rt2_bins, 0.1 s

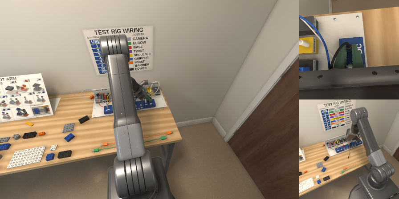R 607 -165 71, -1 -63 -78, -100 1 0, 11. Base. Head -12 44. Camera -87 -17 755, 70 -15 -70, -21 -98 0

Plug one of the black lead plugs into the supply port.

0 128 128 128 128 128 128 255 128 128 128 128 128
